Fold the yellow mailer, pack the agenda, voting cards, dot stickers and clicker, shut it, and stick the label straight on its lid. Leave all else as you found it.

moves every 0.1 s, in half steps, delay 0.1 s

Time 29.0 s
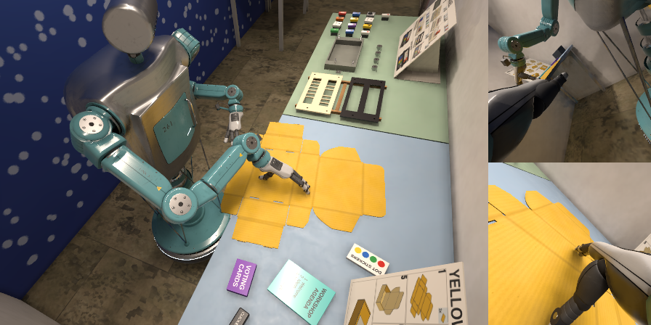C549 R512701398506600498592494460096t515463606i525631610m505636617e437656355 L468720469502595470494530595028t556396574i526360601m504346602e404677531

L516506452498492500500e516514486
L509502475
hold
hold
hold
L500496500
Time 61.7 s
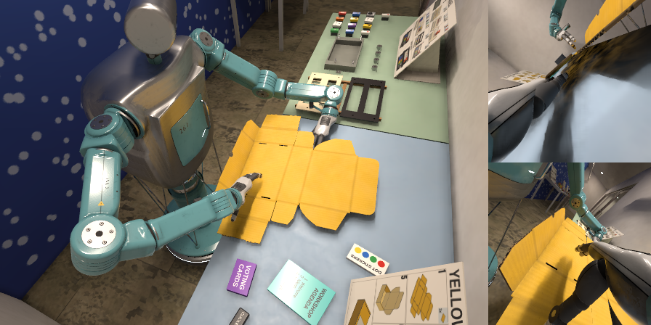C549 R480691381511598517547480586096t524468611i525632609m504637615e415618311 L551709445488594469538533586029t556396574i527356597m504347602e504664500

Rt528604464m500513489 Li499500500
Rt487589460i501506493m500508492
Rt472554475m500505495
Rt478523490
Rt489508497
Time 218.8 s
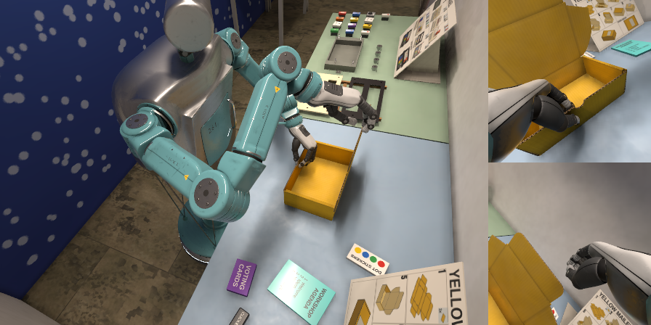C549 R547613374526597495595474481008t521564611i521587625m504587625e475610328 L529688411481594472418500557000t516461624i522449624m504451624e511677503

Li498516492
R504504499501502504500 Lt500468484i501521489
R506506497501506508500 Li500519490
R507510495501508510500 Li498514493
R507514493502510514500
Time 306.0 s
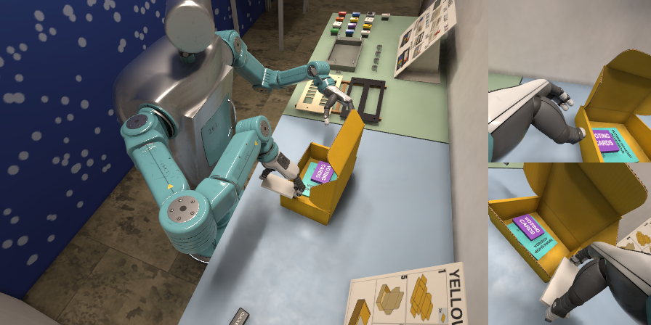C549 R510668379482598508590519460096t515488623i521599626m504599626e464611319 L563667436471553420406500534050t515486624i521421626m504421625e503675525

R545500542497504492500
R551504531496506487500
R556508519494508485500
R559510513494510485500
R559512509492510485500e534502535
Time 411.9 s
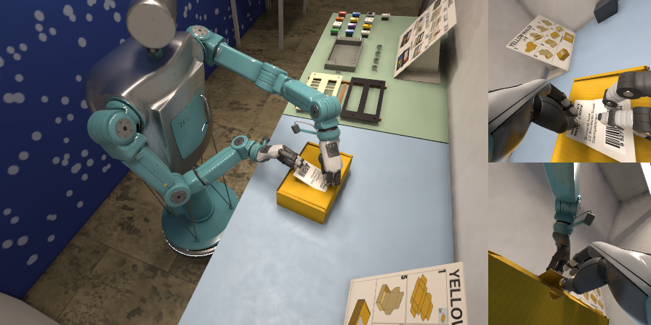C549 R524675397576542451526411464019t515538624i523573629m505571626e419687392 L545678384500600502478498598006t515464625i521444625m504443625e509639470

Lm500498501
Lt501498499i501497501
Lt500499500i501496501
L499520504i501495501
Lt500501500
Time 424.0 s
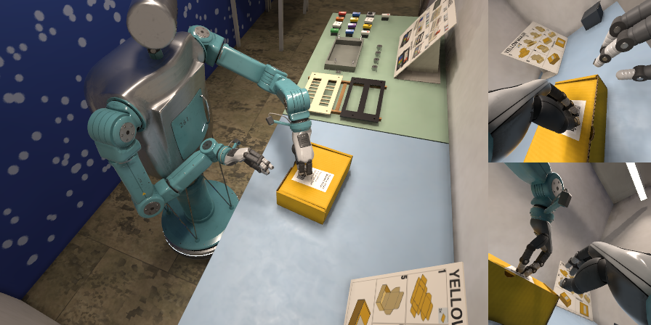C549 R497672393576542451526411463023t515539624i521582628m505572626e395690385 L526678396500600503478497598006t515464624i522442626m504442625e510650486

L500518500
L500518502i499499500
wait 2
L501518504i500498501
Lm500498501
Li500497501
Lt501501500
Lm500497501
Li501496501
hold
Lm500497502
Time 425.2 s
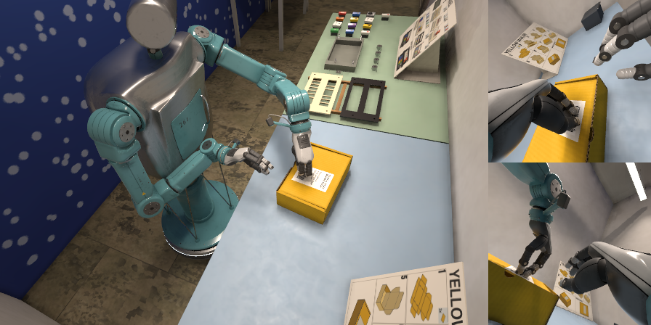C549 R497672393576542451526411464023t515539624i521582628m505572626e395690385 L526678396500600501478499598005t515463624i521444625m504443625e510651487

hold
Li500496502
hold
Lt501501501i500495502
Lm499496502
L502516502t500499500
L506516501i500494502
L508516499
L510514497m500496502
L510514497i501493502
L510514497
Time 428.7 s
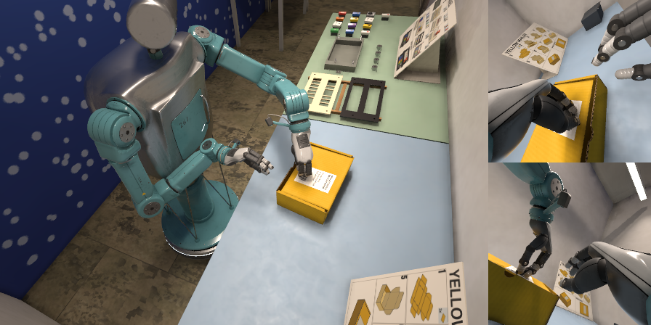C549 R497672393576542451526411463023t515539624i521582628m505572626e395690385 L526678396500600502478499598006t516463624i521443625m504442626e510651487

R502502502 L502504502504498502500t500507500i500494500m500493500
R505504505 L504496501t500513500i500487500m500485500
R509506507 L510486497499492506500t500517500i500481500m500484500
R513506512 L515478492497486510500t500518500i500480500m500479499
R512506514 L520482486498482514500t500518500i500482500m500482500
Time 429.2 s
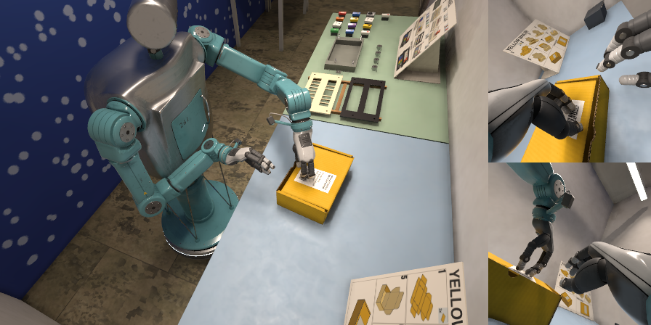C549 R499673394576542451526411464023t515539624i521582628m505572626e396690385 L527677396497600502474497597034t515477625i521428625m504428625e510650486

R515506512 L524488485498478516500t500518500i500483500m500483500
R515508510 L526492485496474518500t500519499i500483500m500485500
R513508510 L528492485496472520500t500516500i500484500m500484500
R513508512 L526492485496474520500t500516498i500489500m500485500
R515506512 L528494485496474518500i500493499
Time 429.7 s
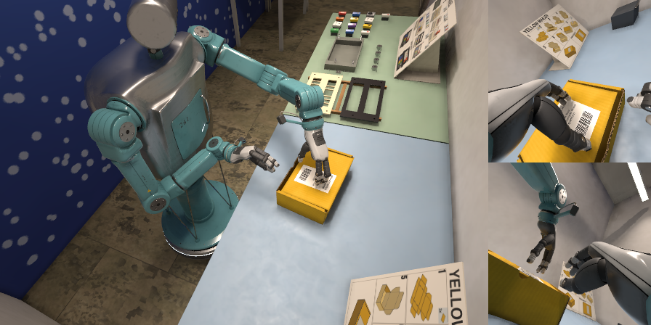C549 R502674397576542451526411464023t515539624i521582628m505572626e399690388 L533673392481598497455494589090t515505625i521400625m504400625e510647481

R515506512 L526494485496472518500i500496499
R513508512 L526494487496472520500
R513508512 L522496487494474519500
R515508512 L520500486492474517500
R515508510e516498502 L518502486490474517500
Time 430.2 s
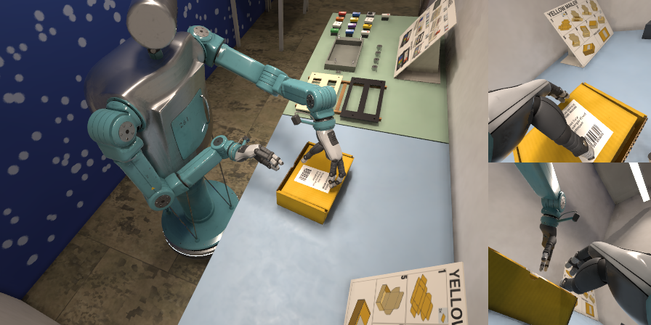C549 R506676400576542451526411463023t515539624i521582628m505572626e404690392 L540672387465592484434487574096t515512623i521394624m504394625e509645476

R513510510 L516504486490474517500
R513510508 L514504488490474517500
R513510506 L512504487488474517500
R514510504 L510504487488474517500
R514508502 L510506487488474515500
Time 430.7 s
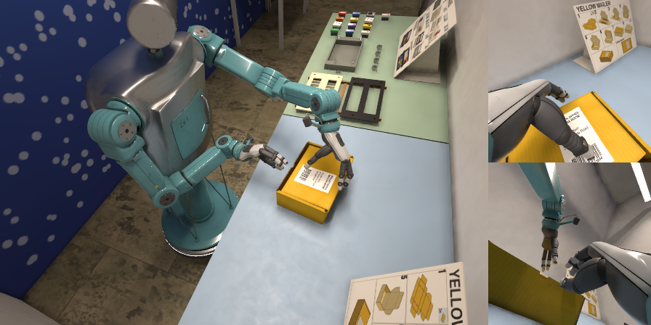C549 R510679402576542451526411464023t515539624i521582628m505572626e407690393 L543672383457584468422483560096t515512623i521394624m504394625e508646474

R514508500 L509508489488474515500
R514508498 L507512489490478513500
R517510496 L505520493493484511500
R517508494 L501528496495488507500
R513508496 L498532500
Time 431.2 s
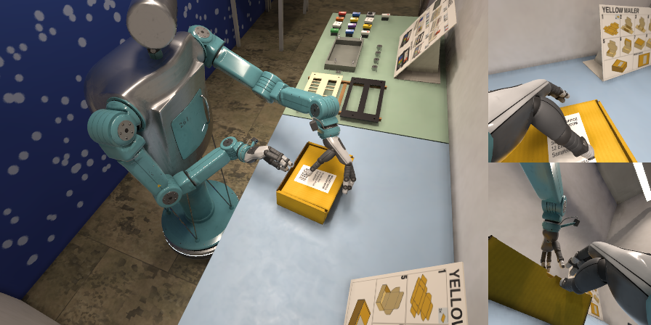C549 R514681402576542451526411464023t515539624i521582628m505572626e410689393 L544676380455575452414477545096t515512623i521394624m504394625e505651474

R509506495 L498528500
L498518500
hold
hold
hold
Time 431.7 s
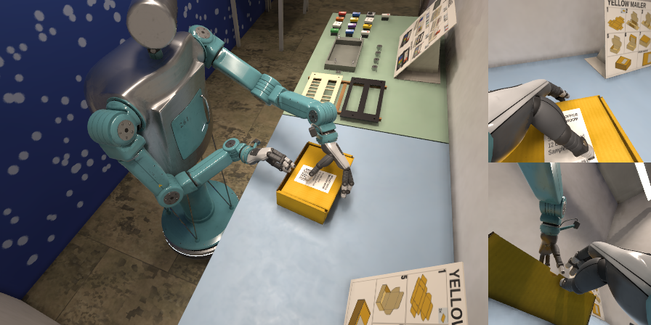C549 R515682401576542451526411463023t515539624i521582628m505572626e411689393 L544680380455575452414477545096t515512623i521394624m504394625e504653475

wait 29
L500500502
R500500498 L498500502
R501500496 L496500503
R501500494 L496500503
R501500494 L496500503
L496500503
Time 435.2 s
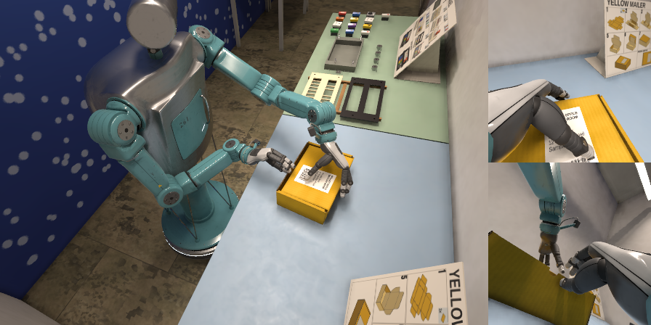C549 R515682400576542451526411463023t515539624i521582628m505572626e411689393 L543680381455575452413477545096t515512623i521394624m504394625e504654476

L496500503
L496500503
L494500501
L496500501
L496500501
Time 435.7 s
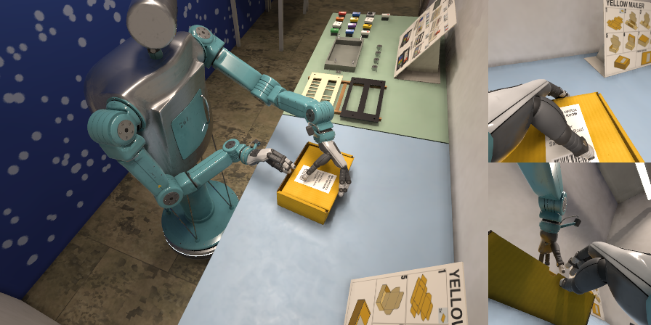C549 R515682400576542451526411463023t515539624i521582628m505572626e411689393 L542680381455575451413477545096t515512623i521394624m504393625e504655477

L494500503
L494500503m500501500
L494500503i499502501m500502501
L494500503i499503501m500503501
hold
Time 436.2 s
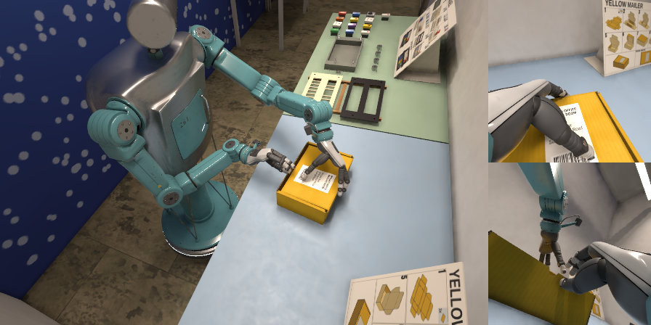C549 R515682400576542451526411463024t515539624i521582628m505572626e411689393 L541680382455575451413477545096t515513623i521392623m504391625e504656478

L496502503m500505501
L496502503i499504502
L494500503
L494500503m500506501
L494502503500500502500i499503501
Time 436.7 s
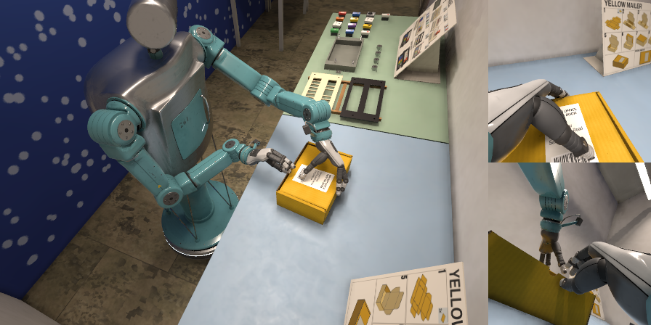C549 R515682400576542451526411463024t515538624i521582628m505572626e411689393 L540680383455575451413478545096t515513623i521394624m504392625e503657479

hold
Lm500505501
hold
Lm500505500
Lm500506500
hold
Lm499506501
hold
hold
Li500501500
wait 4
Li499500500
hold
hold
Li499500500
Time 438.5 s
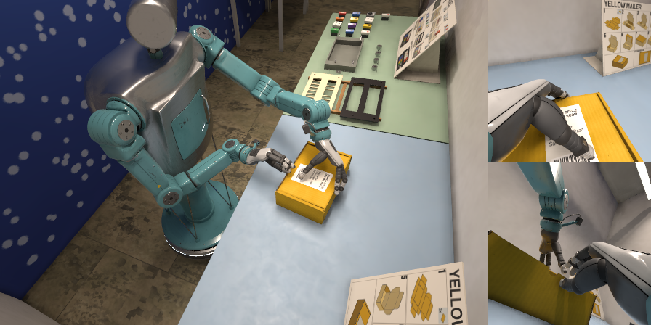C549 R515682400576542451526411463024t515538624i521582628m505572626e410689393 L540680383455575451414478545096t515512623i521395624m504393625e503657479

Li499500500
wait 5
Lm500507501
hold
hold
hold
hold
Li500501500
hold
hold
Li500499500
hold
hold
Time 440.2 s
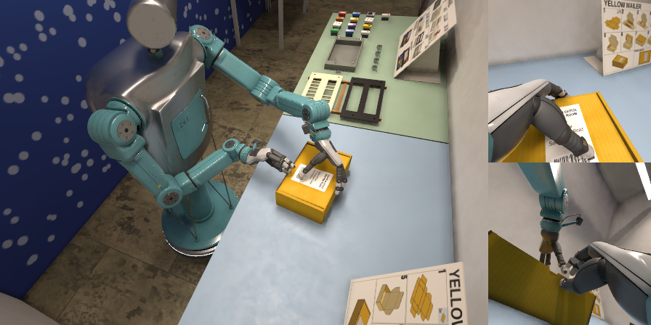C549 R515682400576542451526411463024t515538624i521582628m505572626e410689393 L540680383455575451414477545096t515512623i521394624m504393625e503657479

hold
Lm499508501
hold
Li500501500
hold
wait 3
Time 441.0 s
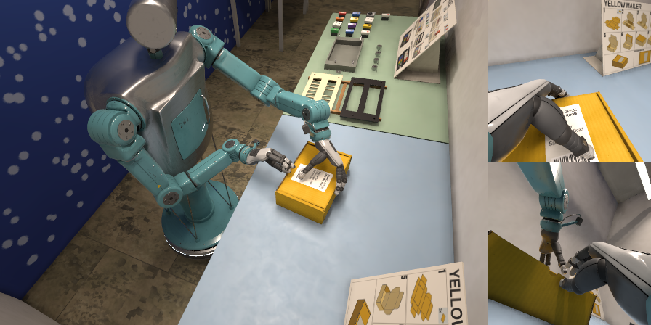C549 R515682400576542451526411463024t515538624i521582628m505572626e410689393 L540680383455575451414478545096t515513623i521394624m504393625e503657479

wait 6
Lm499509501
hold
L502502498
L506502497
L509502495
L509502495498498502500m499506501
L510502501492498503500m499504501
L513502506487500504500m499501501
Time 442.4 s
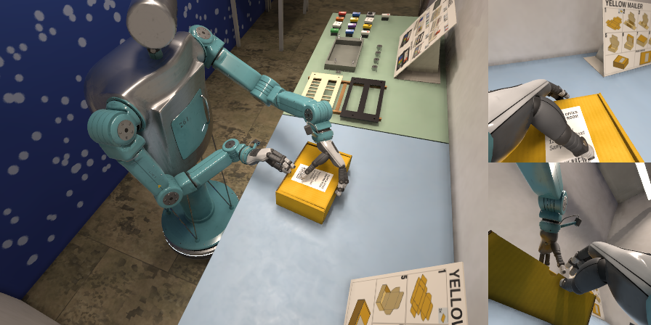C549 R515682400576542451526411463024t515538624i521582628m505572626e411689393 L541680382455574451414477545096t515513623i521394624m504399626e504656478

L517504510483500506500m499499500
L517504510481498506500m500497500
L515504508481498506500m501495499
L513504508483500506500m501495499
L509504505
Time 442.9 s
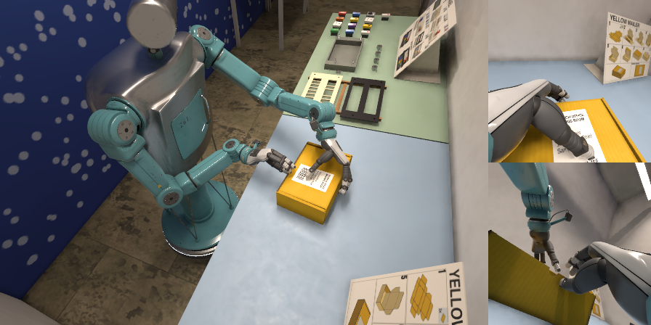C549 R515682400576542451526411463024t515539624i521582628m505572626e411689393 L545681384452564440414480547096t515512623i521394624m503397626e502659481

L504504502
L502504500
L502506502
hold
L500504502
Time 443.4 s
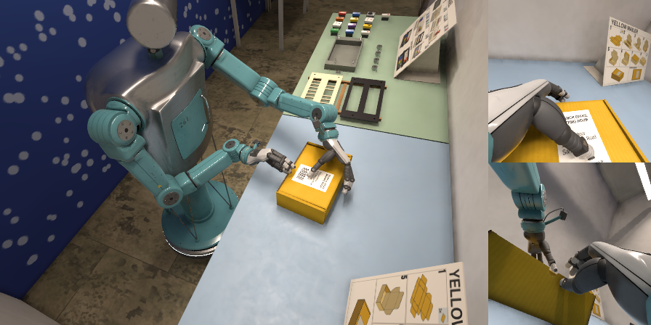C549 R515682400576542451526411463024t515539624i521582628m505572626e411689393 L546682384451561438415481548096t515512623i521394624m504394625e502660482

hold
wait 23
L500502500
L500504502
hold
hold
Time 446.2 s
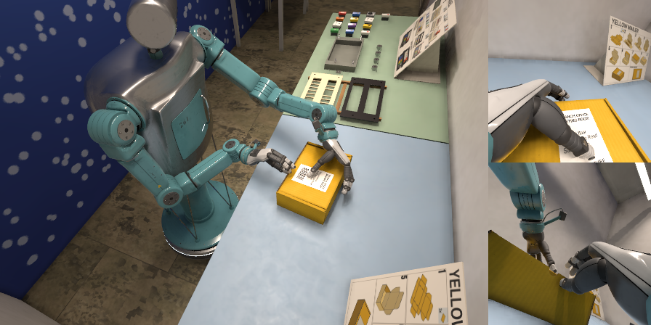C549 R515682400576542451526411463024t515539624i521582628m505572626e411689393 L546683385451561438415480548096t516513623i521394624m504394625e502660482

L498502502
L496502503t498499500e503502510
L494502503
R500500500 L496502503
L496502503
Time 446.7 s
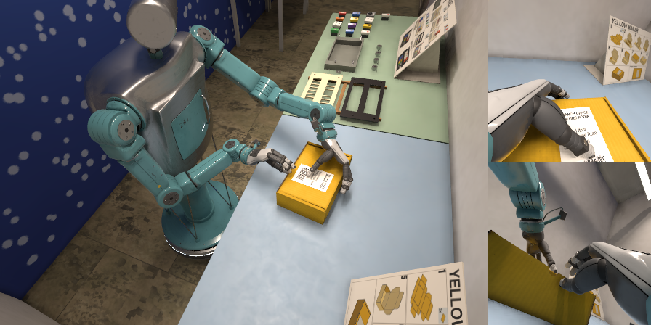C549 R515682400576542451526411463023t515539624i521582628m505572626e411689393 L545683386451561438415480548096t517511623i521394624m504394625e502661484

L494502503t497501499
hold
L498502502t496501499
Lt496500499
Lt496498500
Lt496497500
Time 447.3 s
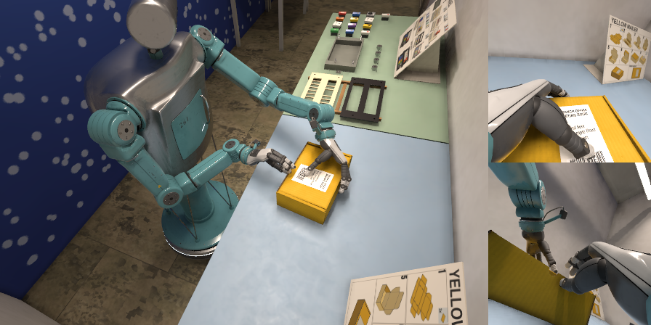C549 R515682400576542451526411463023t515539624i521582628m505572626e411689393 L544683386450561438415480548096t516512622i521394624m504394625e502662484

Lt497496501
L500502500t496495501
hold
hold
hold
hold
hold
hold
Lt495496500
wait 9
Lt495497501
hold
hold
Lt494496500
hold
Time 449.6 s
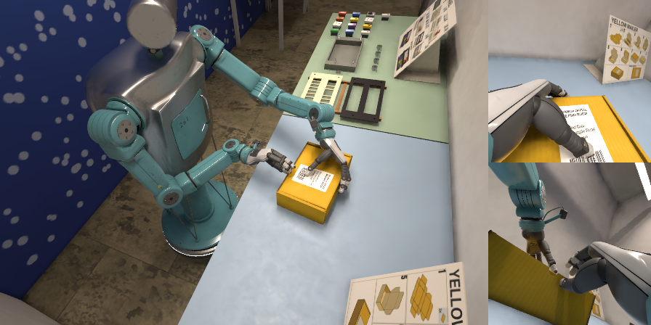C549 R515682400576542451526411463023t515539624i521582628m505572626e411689393 L544683386450561438415480548096t516510623i521394624m504394625e502662484

hold
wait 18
L502506500492500503500
L502506498485500506500
L502508498483500508500
L502508498483500508500
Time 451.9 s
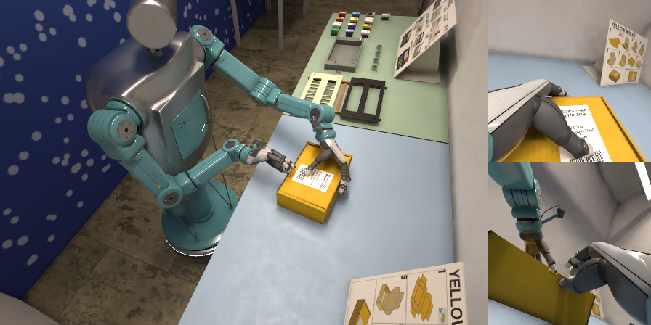C549 R515682400576542451526411464023t515539624i521582628m505572626e411689393 L544683386447553434416479550096t515510622i521394624m504394625e501663484

L502506498483498508500
L502506498485498508500
L502506500489500505500
L502506502t496497500
L502506502m500499500
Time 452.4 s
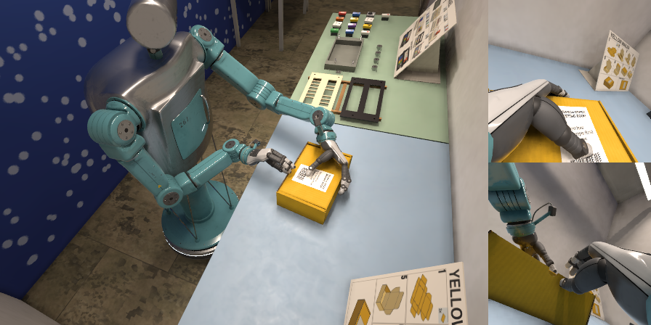C549 R515682400576542451526411463023t515539624i521582628m505572626e411689393 L544682386445543428417480552096t514509622i521394624m504394625e499665484

L503506504
Lt497498500
L503506504
L503506506
L503506506
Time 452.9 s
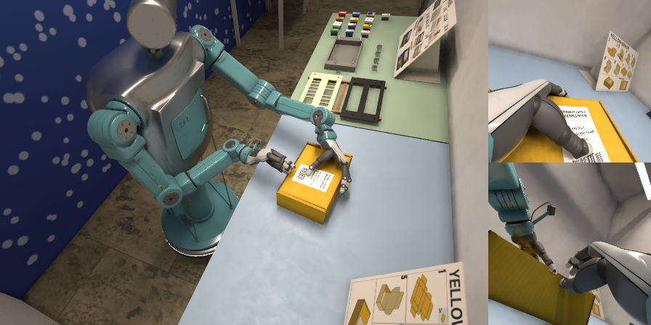C549 R515682400576542451526411463023t515539624i521582628m505572626e411689393 L545683386445543429417480552096t516509622i521394624m504393625e499665485

hold
hold
Lm500501499
hold
Lm499501500
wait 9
Lm500500501
hold
hold
hold
Lm499500500
hold
hold
hold
hold
hold
Lm499501499
hold
hold
hold
hold
hold
Lt495498500
hold
Lm500500501
hold
Lm500500501
hold
hold
hold
hold
hold
hold
hold
Lm500500499
hold
hold
hold
hold
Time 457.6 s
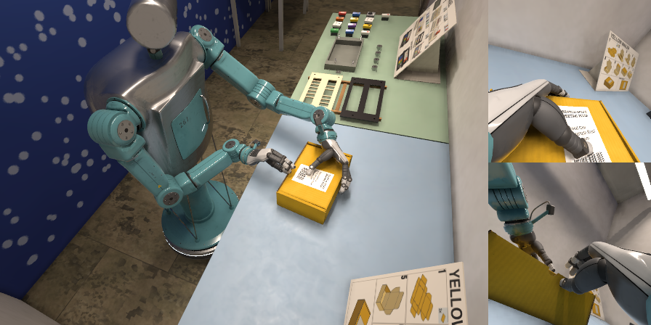C549 R515682400576542451526411463023t515539624i521582628m505572626e411689393 L545683387445543429417480552096t516508622i521394624m504393625e499665485

Lm499501500
hold
Lm499501501
hold
hold
hold
hold
hold
hold
hold
Lm499500500
hold
hold
hold
hold
hold
Lm500499500
hold
hold
Lm500501500
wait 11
R498500502 L502504502
R489498505 L502498502
R477494505 L502490500502500498500
R466486502 L504480499503502494500
R458480495 L504472497505506493500t498499500
R456474482e467502476 L504474499507508491500t503504501
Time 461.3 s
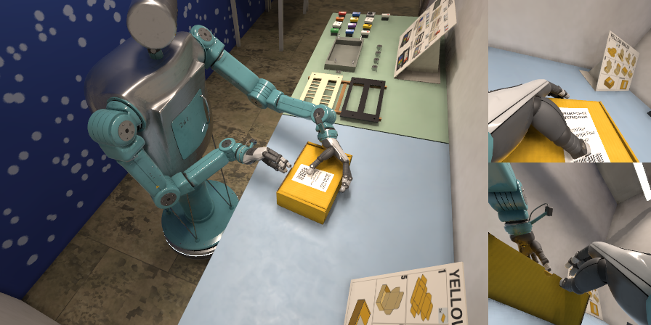C549 R510680401576542451526411463023t515539624i521582628m505572626e405690392 L546680387445546430417481553096t511507622i521394624m504394625e501663485

R457474472 L506480499509510489500t504505501
R460472469 L506484499512512487500
R460472467 L504482499514512486500
R458470466 L502484498514512486500
R458468468 L502484496512512485500
